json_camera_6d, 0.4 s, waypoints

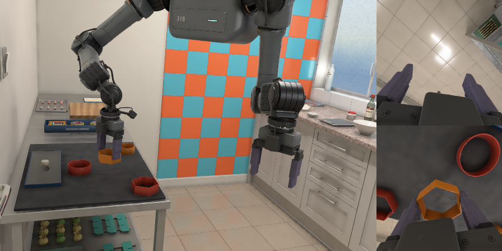R -278 95 1205, -9 96 25, -77 -23 59, 71. L 218 129 889, -9 96 26, -79 -23 57, 94. Base. Camera 524, 9 -96 -26
{"right": {"position": [-0.278, 0.095, 1.205], "rotation": [-0.629, 0.137, -0.765, -0.772, -0.229, 0.594], "gripper": 0.071}, "left": {"position": [0.218, 0.129, 0.889], "rotation": [-0.607, 0.152, -0.780, -0.790, -0.228, 0.570], "gripper": 0.094}, "base": [0.000, 0.000, 0.000]}

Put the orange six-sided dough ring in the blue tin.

{"right": {"position": [-0.324, 0.038, 1.350], "rotation": [-0.524, 0.167, -0.835, -0.847, -0.210, 0.489], "gripper": 0.068}, "left": {"position": [0.218, 0.129, 0.889], "rotation": [-0.607, 0.153, -0.780, -0.790, -0.227, 0.570], "gripper": 0.094}, "base": [0.000, 0.000, 0.000]}
